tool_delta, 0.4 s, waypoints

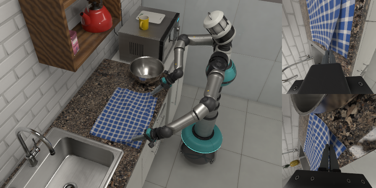R 88 1274 1318, -71 69 -12, 68 72 12, 2. L -36 1276 924, -78 59 21, 57 81 -15, 2. Camera 2241, 0 70 72, 100 0 0

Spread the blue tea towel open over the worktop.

R499513508500497497498 L498517502491494495498
